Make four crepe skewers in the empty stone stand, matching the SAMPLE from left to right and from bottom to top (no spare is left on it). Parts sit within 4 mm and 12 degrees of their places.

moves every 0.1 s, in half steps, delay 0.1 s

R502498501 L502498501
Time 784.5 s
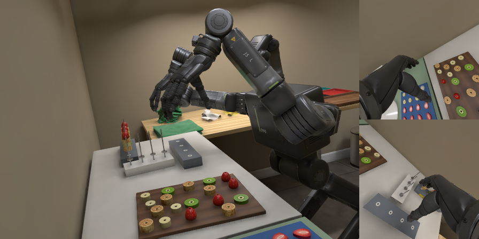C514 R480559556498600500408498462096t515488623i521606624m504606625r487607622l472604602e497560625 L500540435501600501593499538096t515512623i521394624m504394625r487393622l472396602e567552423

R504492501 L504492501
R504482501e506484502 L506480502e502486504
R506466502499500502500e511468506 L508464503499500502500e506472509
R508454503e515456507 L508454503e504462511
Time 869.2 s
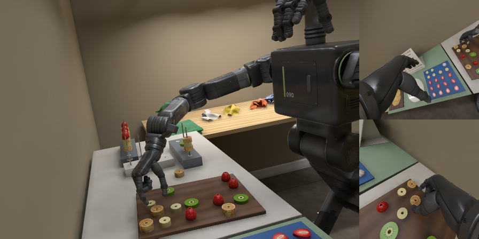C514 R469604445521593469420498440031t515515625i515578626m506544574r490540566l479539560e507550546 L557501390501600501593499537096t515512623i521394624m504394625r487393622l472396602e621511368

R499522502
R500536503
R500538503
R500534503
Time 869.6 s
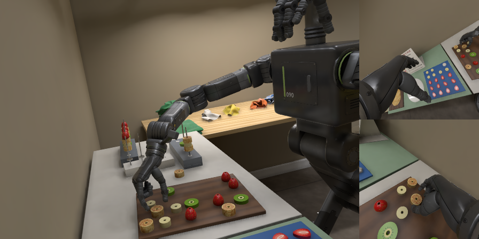C514 R468610445521593469420498440031t515515625i515578626m506544574r490540566l479539560e508552545 L557501390501600501593499537096t515512623i521394624m504394625r487393622l472396602e621511367

R500522503t500501500i500499500
R500512503t500507500i500493500
R502506504t500512500i500488500
Rt500502500i500498500
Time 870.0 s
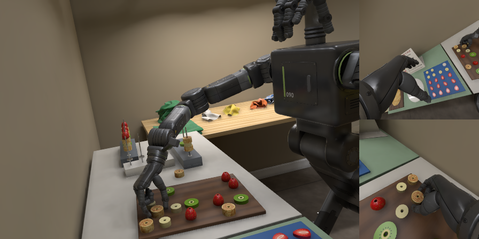C514 R468615445521593469420498440025t515519625i515574626m506544574r490540566l479539560e508555544 L557501390501600501593499537096t515512623i521394624m504394625r487393622l472396602e621511367

R500498503t500507499i500494499m500500499r500501499l500500499
Rt501510498i501490498m500500497r500500497l500500497
Rt501513497i501487497l501500497
Rm500500497r500500497
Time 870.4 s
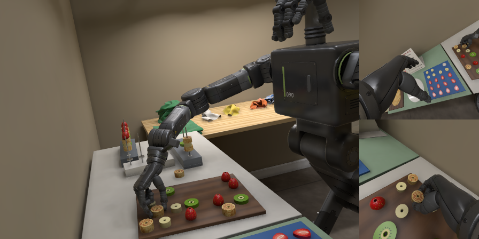C514 R468615445521593469420498440018t515524624i515570625m506544572r490540564l479539558e509556544 L557501390501600501593499537096t515512623i521394624m504394625r487393622l472396602e621511367

Ri501488497m500500497r500500497l501501498
Rm500500497r500500497l500500498
R502482507m500500497r500500497l500500498
R505460516500502500500m500500497r500500497l500500498
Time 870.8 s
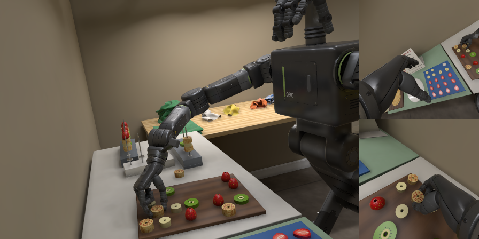C514 R468615445521593469420498440018t515524624i515570625m506544568r490540560l479540555e509556544 L557501390501600501593499537096t515512623i521394624m504394625r487393622l472396602e621511367

R507442540500506500500
R513434568500510500500m500500497r500501498l500501498
R518434589498512499500
R521438597498514499500
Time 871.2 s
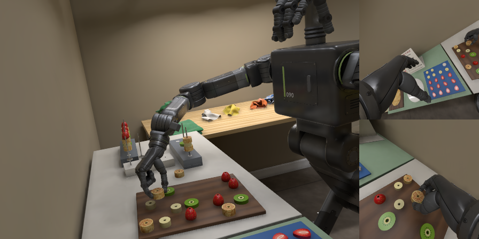C514 R470605453519593469418498444018t515524624i515569625m506544565r491540558l479540553e507550555 L557501390501600501593499537096t515512623i521394624m504394625r487393622l472396602e621511367

R523444598500514500500t500512498m500501498r499501499l500501499
R523446598501514498500
R524450604501516498500
R525454605501516498500r500502499
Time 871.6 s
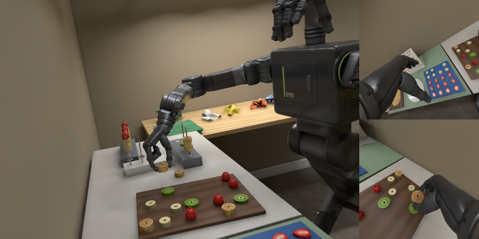C514 R474593473515593466412497453018t515524624i515569625m506545563r490541556l478541551e510544576 L557500390501600501593499537096t515512623i521394624m504394625r487393622l472396602e621511368

R525456605500514500500
R525460605500514500500
R526462608501516498500
R526464608500516497500
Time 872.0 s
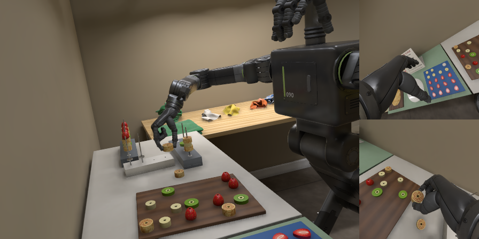C514 R480583498510593464406497465018t515524625i515569625m506545562r490543556l478542551e520539597 L557501391501600501593499537096t515512623i521394624m504394625r487393622l472396602e621511367

R525468609500516497500
R526472608501516498500
R526474608501516498500
R526478611500516500500
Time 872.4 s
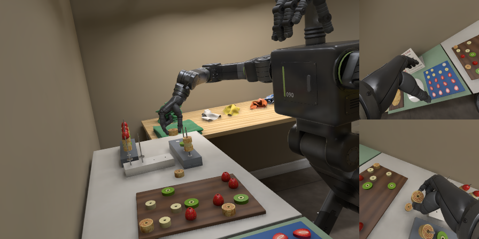C514 R484577518507593463403497476018t515524625i515569625m506545562r490543556l478542551e536535614 L558500391501600501593499537096t515512623i521394624m504394625r487393622l472396602e621511367

R526484611500516500500
R526490608501516498500
R523496598501514498500e595492537
R518500585500512500500
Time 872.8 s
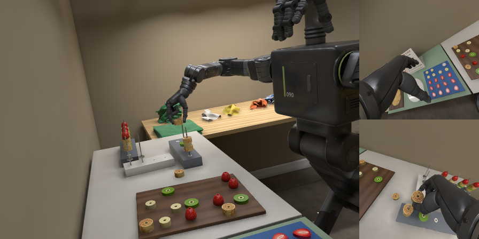C514 R490573545502593463401498490018t515524625i515569625m506545562r490543556l478542551e558531627 L558500391501600501593499537096t515512623i521394624m504394625r487393622l472396602e621511367

R513504565500510500500
R509506544501508498500
R503504525
hold
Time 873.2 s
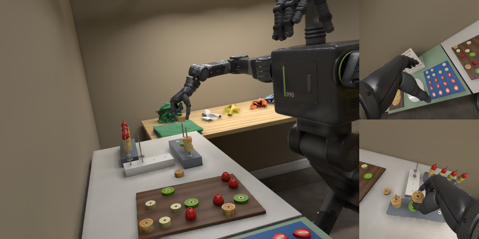C514 R493574558499593462400497496018t515524625i515569625m506545562r490543556l478542551e573530631 L558500391501600501593499537096t515512623i521394624m504394625r487393622l472396602e621511367

hold
Rt499512497
hold
R498500499
